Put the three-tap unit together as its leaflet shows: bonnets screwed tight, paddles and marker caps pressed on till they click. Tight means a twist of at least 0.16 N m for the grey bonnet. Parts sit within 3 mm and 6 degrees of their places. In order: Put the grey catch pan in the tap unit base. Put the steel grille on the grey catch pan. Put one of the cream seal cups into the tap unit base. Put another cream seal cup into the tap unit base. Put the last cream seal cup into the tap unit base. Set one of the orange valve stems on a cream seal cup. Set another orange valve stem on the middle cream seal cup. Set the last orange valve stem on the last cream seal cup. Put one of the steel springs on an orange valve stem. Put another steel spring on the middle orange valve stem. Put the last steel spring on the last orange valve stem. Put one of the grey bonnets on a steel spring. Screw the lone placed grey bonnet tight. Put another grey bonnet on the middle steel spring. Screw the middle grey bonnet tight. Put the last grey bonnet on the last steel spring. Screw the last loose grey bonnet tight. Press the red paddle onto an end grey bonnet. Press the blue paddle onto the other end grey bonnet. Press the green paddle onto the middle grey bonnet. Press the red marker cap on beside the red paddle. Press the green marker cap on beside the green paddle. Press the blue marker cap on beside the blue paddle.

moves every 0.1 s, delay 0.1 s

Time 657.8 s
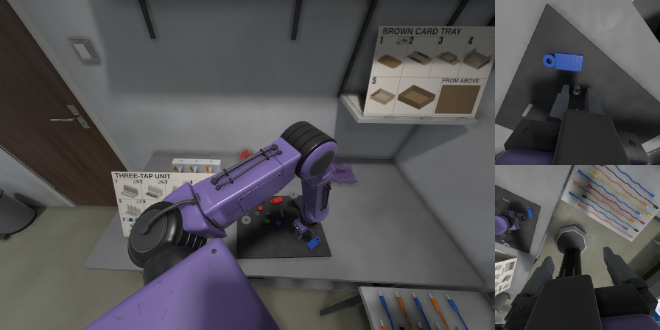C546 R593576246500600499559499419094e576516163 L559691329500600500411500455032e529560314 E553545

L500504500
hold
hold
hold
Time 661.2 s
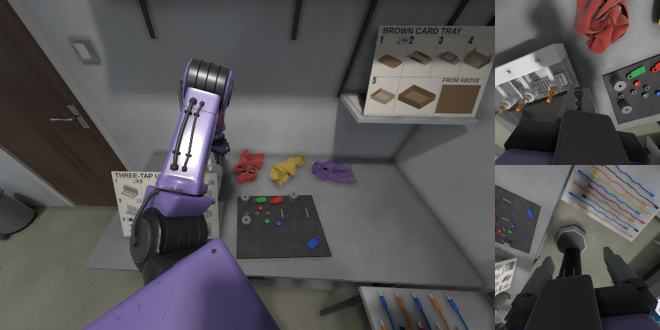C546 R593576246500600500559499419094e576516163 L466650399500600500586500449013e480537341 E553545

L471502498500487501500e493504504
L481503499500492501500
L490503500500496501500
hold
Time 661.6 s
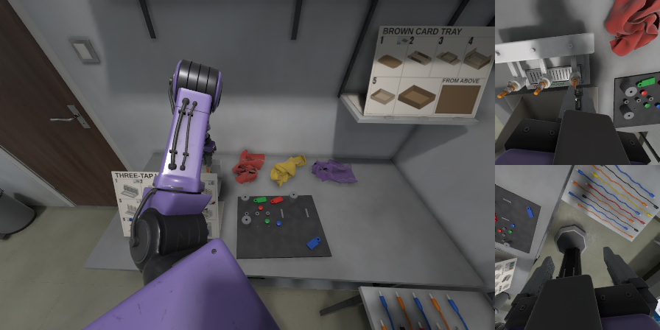C546 R593576246500600500559499419094e577516163 L453651399500600499594500467013e475538342 E553545

hold
hold
hold
L500501499
L500503499
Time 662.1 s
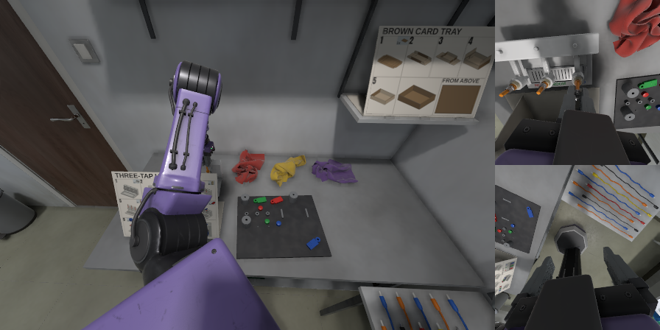C546 R593576246500600499559499419094e576516163 L452651399500600499595500468013e475539343 E553545

L500506499
L500507499
L500510500
L501512500
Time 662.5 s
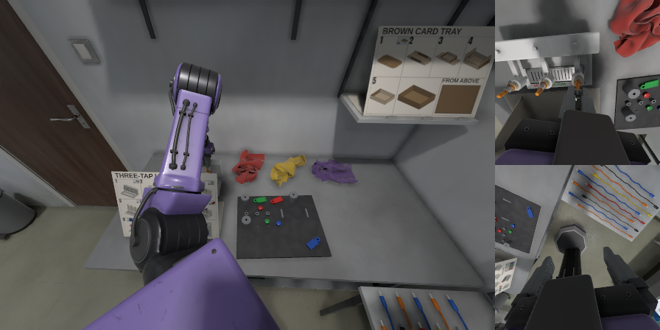C546 R593576246500600499559499419094e576516163 L452653399500600499595500468013e475540343 E553545

L501514500
L500514500
L500514500
L500513500
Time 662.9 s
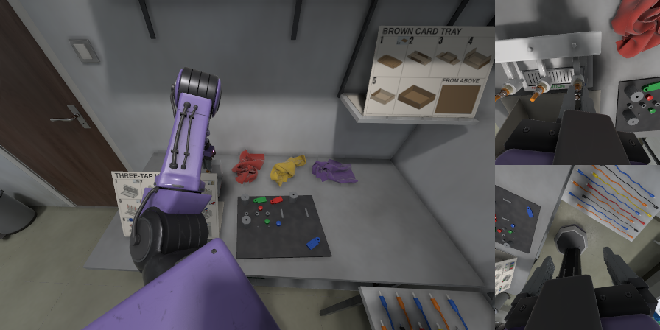C546 R593576246500600499559499419094e576516163 L452658399500600499595500468013e474544345 E553545

L500509500
hold
hold
hold
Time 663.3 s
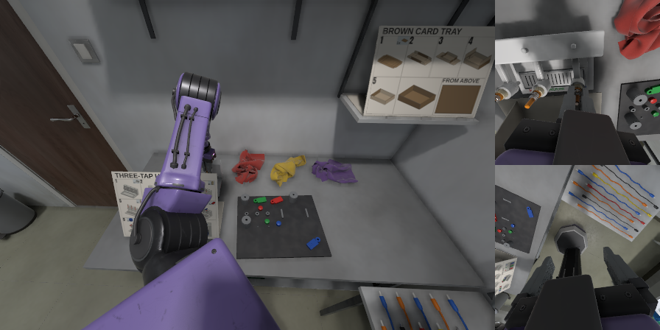C546 R593576246500600499559499419094e576516163 L452661399500600499595500468013e474545346 E553545

L500499500500500500515
hold
hold
hold
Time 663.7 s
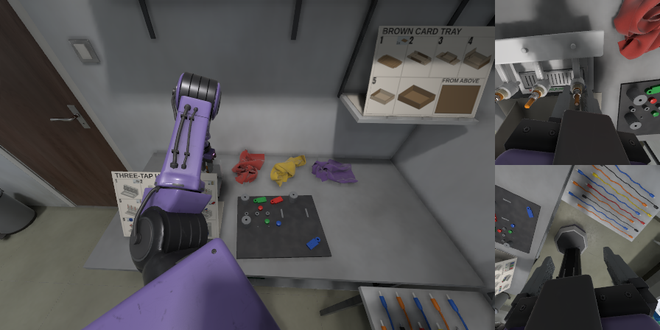C546 R593576246500600499559499419094e576516163 L452661399500600499595500468028e474545346 E553545

L500498499
L501486499
L502471500
L505452503500497500500
L512443506500493500531
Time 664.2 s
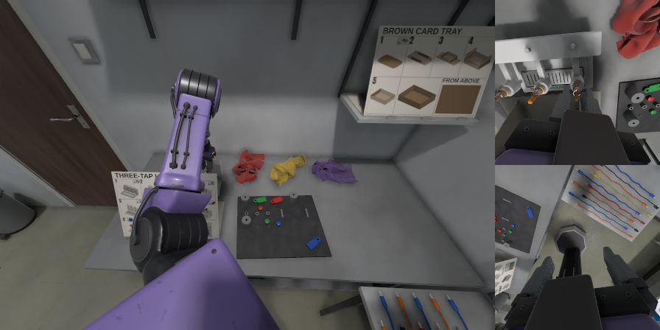C546 R593576246500600499559499419094e577516163 L452657399500600500595500468028e474542344 E553545

L528450513500483500500e526483485
L546467519500473500500e535498491
L559489519499463500500e541511497
L564506513499458499500e542518498
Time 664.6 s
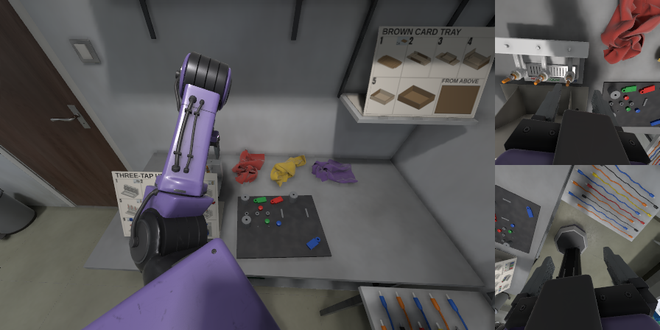C546 R593576246500600500559499419094e577516164 L461639403500600500599500486059e482535339 E553545

L561519500500455499500
L556528488500454500500
L547534473500454500500
L539539463500456500500
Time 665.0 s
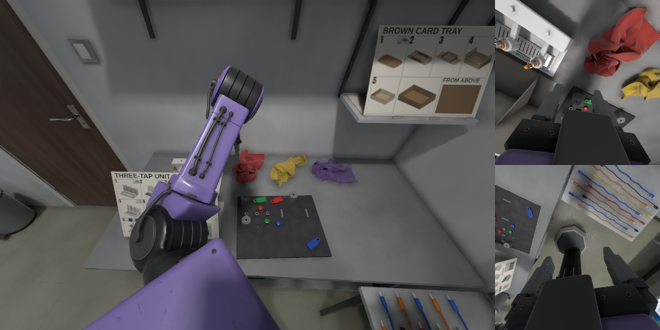C546 R593576245500600499559499419094e576515163 L483644404500600500592500540059e497541336 E553545

L531542454501459499500
L524545450500463499500
L518548448500467500500e523512488
L513549450500471500500e519516493
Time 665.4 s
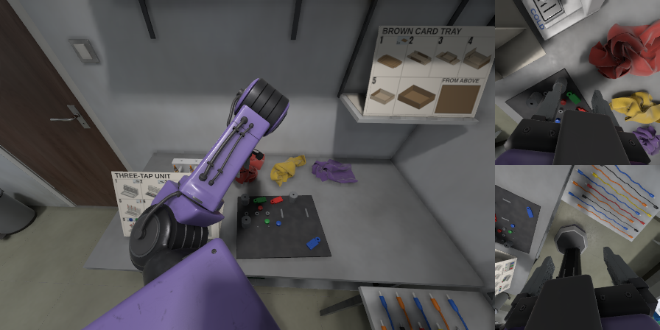C546 R593576246500600499559499419094e576516163 L496661386501600500555500584059e511546331 E553545

L508545462500479500500e512518499
L504536476500487500500e505517505
L501523489e501512505
L500510496e500505503
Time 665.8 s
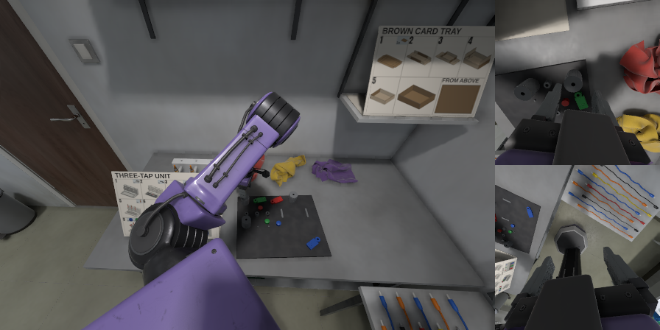C546 R593576246500600500559499419094e576516164 L499676374500600500533500594059e514551331 E553545

Le499501501
hold
hold
L498502499
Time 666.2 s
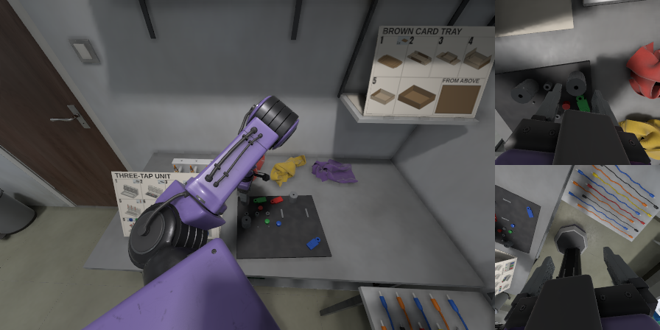C546 R593576246500600499559499419094e576516163 L500678373500600500532500595059e514553331 E553545

L496507498
L496515498
L499521499
L501523500
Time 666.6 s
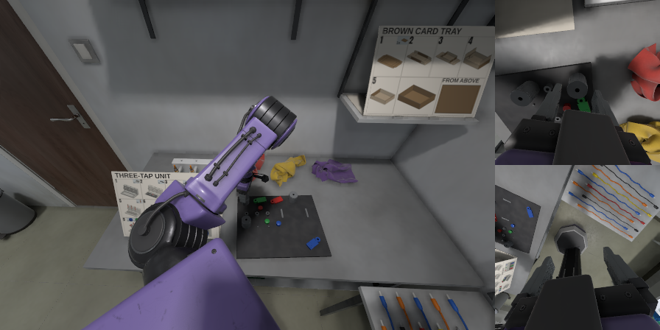C546 R593576246500600500559499419094e576516163 L498681372500600500532500595059e513554332 E553545

L501521500
L500515500
L500509500
L500504500
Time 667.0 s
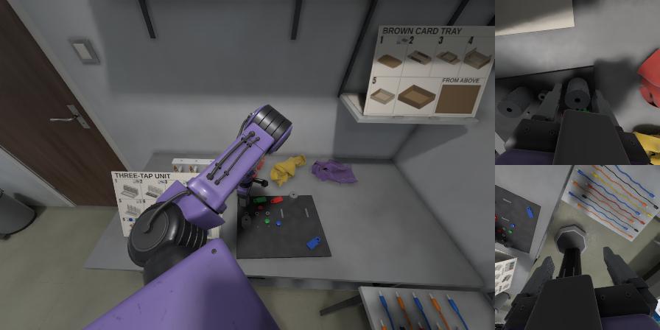C546 R593576246500600499559499419094e576516163 L499688372500600500532500595059e512560335 E553545

hold
hold
hold
L500500500500500500473
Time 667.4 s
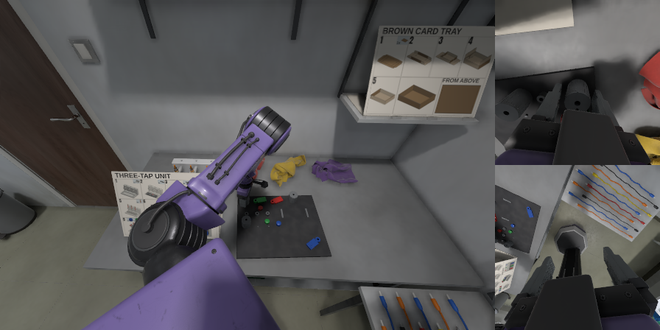C546 R593576246500600500559499419094e576516163 L499689372500600500532500595059e512561336 E553545

hold
hold
hold
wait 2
L500487503500499500500e503491495
